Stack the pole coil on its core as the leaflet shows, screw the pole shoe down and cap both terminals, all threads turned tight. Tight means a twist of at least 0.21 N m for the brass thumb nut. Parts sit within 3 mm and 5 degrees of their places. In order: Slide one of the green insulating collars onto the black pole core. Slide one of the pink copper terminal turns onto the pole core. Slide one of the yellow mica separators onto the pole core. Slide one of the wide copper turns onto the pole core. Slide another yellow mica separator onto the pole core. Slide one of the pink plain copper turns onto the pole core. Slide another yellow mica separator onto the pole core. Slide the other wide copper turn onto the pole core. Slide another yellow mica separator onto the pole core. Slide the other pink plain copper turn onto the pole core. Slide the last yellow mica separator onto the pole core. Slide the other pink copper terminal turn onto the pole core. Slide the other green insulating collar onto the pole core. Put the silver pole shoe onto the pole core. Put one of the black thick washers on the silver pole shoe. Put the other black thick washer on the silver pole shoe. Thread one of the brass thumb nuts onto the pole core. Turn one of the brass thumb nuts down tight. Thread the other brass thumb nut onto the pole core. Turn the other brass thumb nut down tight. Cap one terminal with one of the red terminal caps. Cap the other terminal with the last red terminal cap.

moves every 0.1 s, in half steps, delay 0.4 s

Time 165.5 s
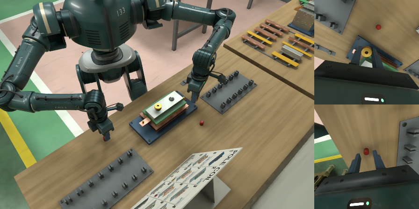C552 R451710375500600500565500424036e376654379 L539690410501600500464501407029e577639475

L483508500
L498510499500498500500e499496497
L501508498
hold
hold
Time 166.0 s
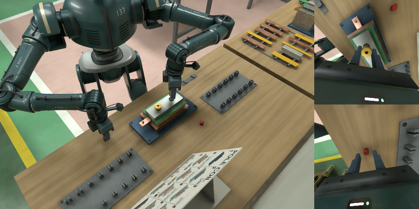C552 R451710375500600500565500424036e376654379 L521688412500600501501501400029e574641465

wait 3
L500502500
L502508501
L502512501
L500512500
L502512501
hold
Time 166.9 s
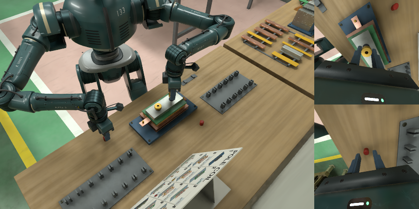C552 R451710375500600500565500424036e376654379 L521690412500600501501501400029e574640465

L502502501
hold
hold
L503502499500548500500
L503502499500598500500
